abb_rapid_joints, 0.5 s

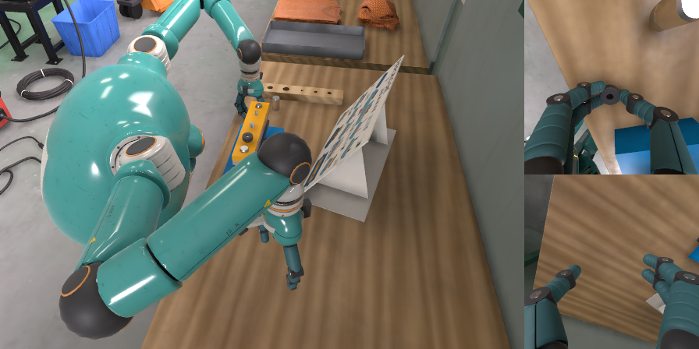R joints 127 130 -77 121 115 -110 -74, 285 -464 213, 0 -1 -100, -11 99 -1, 86, tips 0 -52 145, 12 51 147, -12 51 147. L joints 116 84 -94 135 -86 73 34, 369 223 19, -1 0 -100, 77 -64 -1, 17, tips 0 17 145, 12 -16 146, -12 -18 147. Torso joints 406. Base. Camera 178 -807 784, 15 69 -71, 97 -23 -1
T_ROB_R: MoveAbsJ [127.3,129.8,-77.3,121.2,114.6,-110.0,-73.7], vmax, fine, tool0;
T_ROB_R: g_MoveTo 86.2;
T_ROB_R: Set_thumb [0.0,-52.3,145.5];
T_ROB_R: Set_index [11.5,50.9,146.7];
T_ROB_R: Set_middle [-11.5,51.0,146.7];
T_ROB_L: MoveAbsJ [115.8,84.3,-94.3,135.3,-85.8,73.2,34.4], vmax, fine, tool0;
T_ROB_L: g_MoveTo 17.5;
T_ROB_L: Set_thumb [0.0,17.5,144.7];
T_ROB_L: Set_index [11.5,-16.2,146.1];
T_ROB_L: Set_middle [-11.5,-18.0,146.5];
Set_torso [405.6];
Set_base [0.0,0.0,0.0];

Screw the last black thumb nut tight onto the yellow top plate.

T_ROB_R: g_MoveTo 86.6;
T_ROB_R: Set_thumb [0.0,-52.5,145.4];
T_ROB_R: Set_index [11.5,51.3,146.7];
T_ROB_R: Set_middle [-11.5,51.3,146.7];
T_ROB_L: MoveAbsJ [121.3,85.9,-89.6,136.1,-77.3,78.6,39.1], vmax, fine, tool0;
T_ROB_L: g_MoveTo 2.8;
T_ROB_L: Set_thumb [0.0,-5.0,134.0];
T_ROB_L: Set_index [11.5,0.9,139.1];
T_ROB_L: Set_middle [-11.5,1.3,139.3];
Set_base [0.0,-0.1,0.0];
